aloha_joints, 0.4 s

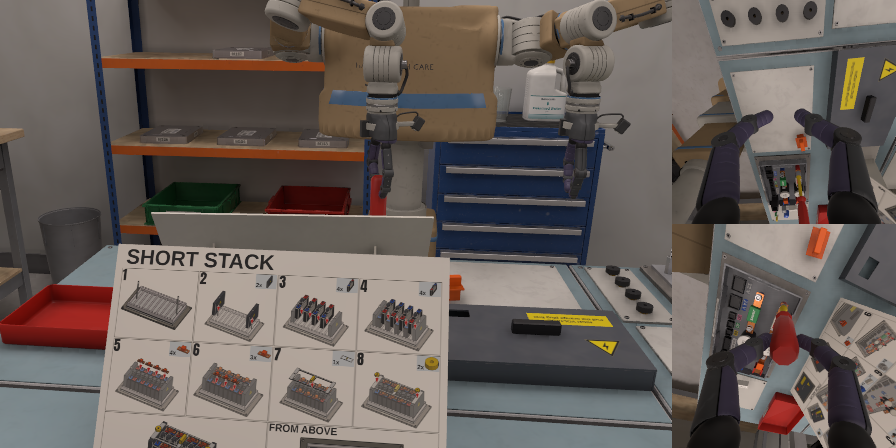R joints 108 -6 -108 80 -74 21 154, 389 -39 221, 0 0 -100, 93 37 0, 25, tips 0 -21 146, 0 20 146. L joints 119 48 -119 117 -75 13 -25, 347 332 226, 0 0 -100, 100 0 0, 24, tips 0 20 146, 0 -20 146. Torso joints 628. Base. Camera 1551 25 537, -94 -12 -32, -13 99 1
[2.075, 0.845, -2.083, 2.045, -1.311, 0.229, -0.430, 0.19, 0.000, 0.020, 0.146, 0.000, -0.020, 0.146, 1.888, -0.100, -1.886, 1.388, -1.283, 0.364, 2.680, 0.20, 0.000, -0.021, 0.146, 0.000, 0.020, 0.146, 0.628, 0.000, 0.000, 0.000]

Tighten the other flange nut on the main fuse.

[2.075, 0.846, -2.083, 2.045, -1.311, 0.229, -0.431, 0.19, 0.000, 0.020, 0.146, 0.000, -0.021, 0.146, 1.888, -0.101, -1.887, 1.387, -1.283, 0.364, 2.678, 0.27, 0.000, -0.027, 0.146, 0.000, 0.026, 0.147, 0.628, 0.000, 0.000, 0.000]
